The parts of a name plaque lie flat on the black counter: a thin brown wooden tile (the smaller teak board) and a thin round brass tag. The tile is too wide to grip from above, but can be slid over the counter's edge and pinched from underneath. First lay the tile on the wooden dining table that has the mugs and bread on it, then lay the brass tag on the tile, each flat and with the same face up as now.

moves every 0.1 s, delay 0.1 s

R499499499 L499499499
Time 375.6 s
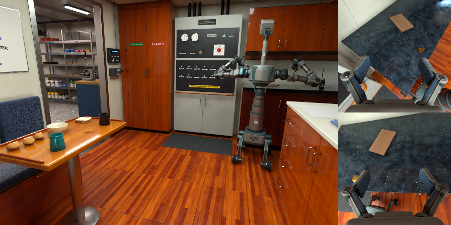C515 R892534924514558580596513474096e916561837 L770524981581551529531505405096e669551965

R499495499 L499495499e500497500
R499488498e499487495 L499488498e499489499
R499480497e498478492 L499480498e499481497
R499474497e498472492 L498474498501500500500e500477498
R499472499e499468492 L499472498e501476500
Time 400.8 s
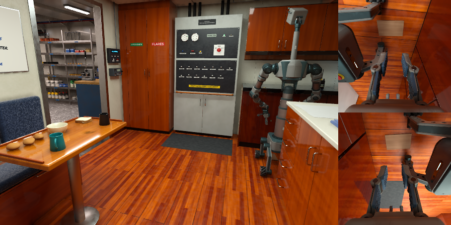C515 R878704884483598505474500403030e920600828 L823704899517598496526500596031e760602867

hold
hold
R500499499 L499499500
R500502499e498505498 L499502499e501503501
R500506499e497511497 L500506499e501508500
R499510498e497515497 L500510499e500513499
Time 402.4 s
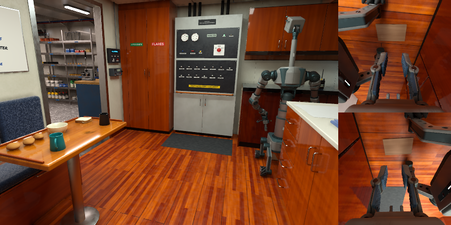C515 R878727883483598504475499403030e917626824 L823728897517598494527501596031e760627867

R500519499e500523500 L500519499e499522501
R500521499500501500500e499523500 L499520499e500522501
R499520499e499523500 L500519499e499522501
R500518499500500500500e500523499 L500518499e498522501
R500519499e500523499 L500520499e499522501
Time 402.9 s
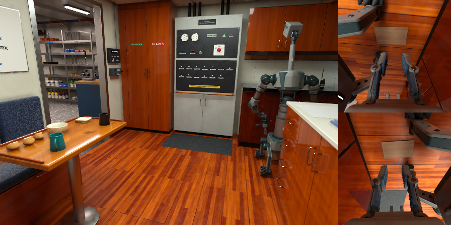C515 R877739883483598504474499403030e917639824 L823739897517598494527501596031e759639867

R500520499e500523500 L499520499e499522502
R499519499e500523500 L499519499e498522502
R500518499e500523499 L499518499e498522501
R500519499e499523499 L500519499500500500500e500522501
R500519499500500500500e499523500 L500519499e500522502
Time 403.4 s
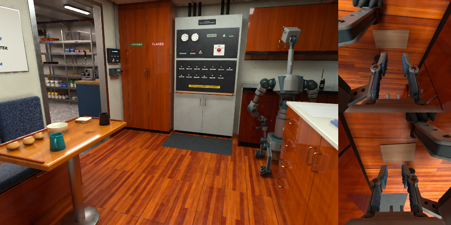C515 R878750882483598503474499403030e917651823 L823750897517598494527501596031e758651867

R499518500e499523500 L500519499e499522502
R500518499e500523499 L500518499e499522502
R500520499e499523499 L500519499e500522502
R500519499e499523500 L500518500500500500500e499522502
R499518500e499523500 L500519500e500522502
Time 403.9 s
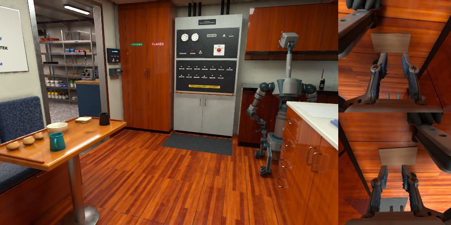C515 R877761882483598503474498403030e918663822 L823761896517598494527501596031e757662868

R500519500e499523500 L500519500e500522502
R500519500e498523500 L500519499e500522501
R500518500e498522499 L500518500e499522501
R500518500e499522499 L500518500e499521502
R500518500e498522499 L499519500e499522502
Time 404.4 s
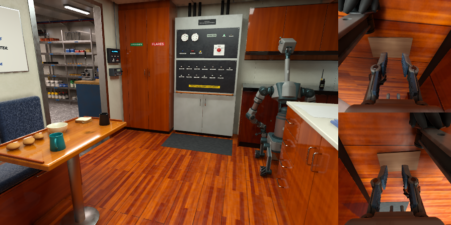C515 R877772882482598503474498403030e917675821 L823772896517598494527501596031e756674869

R500518500e498523499 L500518500e499522502
R500518500e497523499 L500518501e499522502
R500518501e497522499 L500518501e499522502
R501518502e496522499 L501517501e499522502
R501516502e496522498 L501516502e499522502
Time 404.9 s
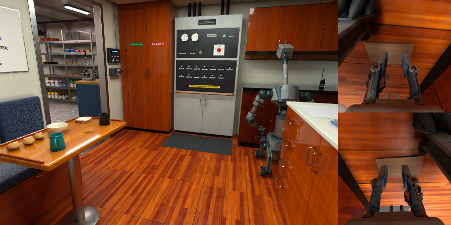C515 R877783882483598503474498403030e916688819 L823783897517598494527502596031e755686869

R501513502501500499500e497522497 L501514502501499500500e497521502
R500510502e497518497 L501510502e497518501
R500507502501500500500e495512498 L500506502501500500500e499511501
R500503503e494506499 L501502503e501505501
R500500501501500500500e495502500
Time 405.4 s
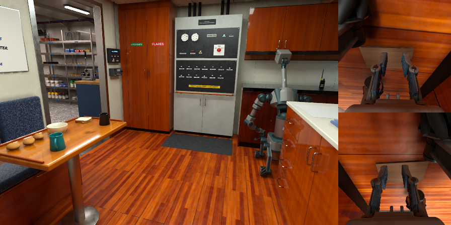C515 R878789884483598504474500403030e914696817 L823789898517598495526500597031e753693870

L500500500
hold
hold
hold
R495510497500500499500 L502510494
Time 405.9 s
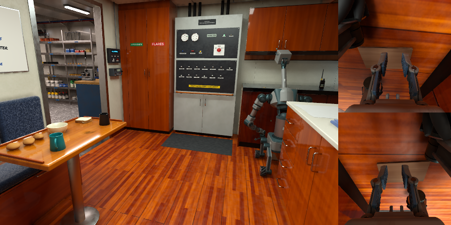C515 R878789884483598505474500403030e914696817 L824789899517598495526500597031e754693870

R489522495 L504522489501500501500
R486529494499499498500 L505529486501499501500
R486529493e484505519 L504530486501499502500
R486528493500499498500e489503521 L504528487
R489525494e490503521 L504524489501499501500
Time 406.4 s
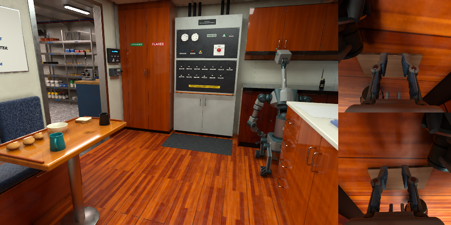C515 R871804881486599503476500403030e906698825 L826804892515599496525500597031e765697868

R492519496e489502517 L503519492
R495514497 L501514495
R496512497500500500500 L501511497
R498511497e493500513 L501510497
R498505499 L500506498
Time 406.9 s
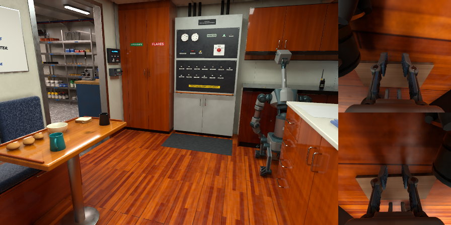C515 R868813879486599503476500403030e901698832 L827813890514599497524500597031e774698867

R500501499
hold
hold
R498500500 L502501499
R495502501e496500510 L505503499
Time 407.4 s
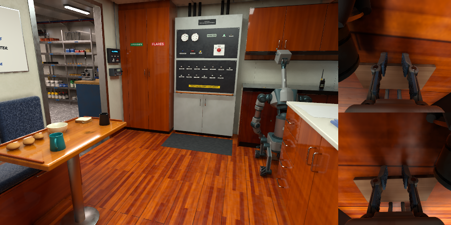C515 R868814879486599504476500403030e900698833 L827814889514599497524500597031e775698868

R494502502e496500512 L507502498
R492501502e496500510 L509502498
R490501502e495500510 L511502497
R491501502e495500509 L513502497
Re495500507 L509502497
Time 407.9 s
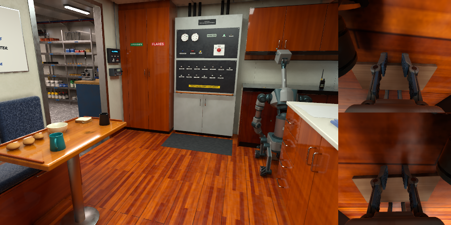C515 R866814880488599503476500403030e900698836 L829814889512599497524500597031e778698868

hold
hold
R494500500 L507500497
R494499500 L508499497
R493499501
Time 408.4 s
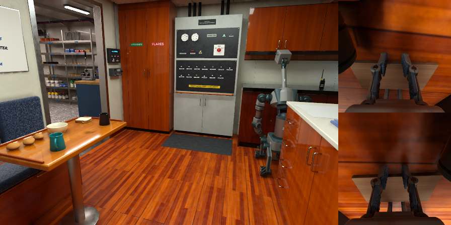C515 R866814880488599503476500403030e900698836 L829814889512599497524500597031e778698867

R492499501 L509499497
R490499501 L510499497
R489499502 L511499497
hold
R489498502 L511498497
R489495502 L511496497
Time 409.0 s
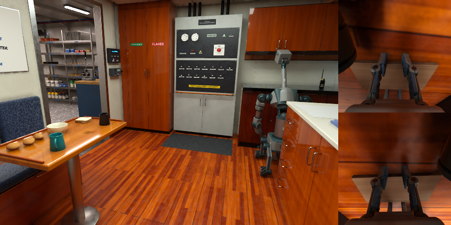C515 R866814880489599503476500403030e900698836 L829814889512599497524500597031e778698867

R489492502 L511492497
R490489502 L511489497
R489488503 L511488497
R489489503 L511489497
R489489503 L511489498
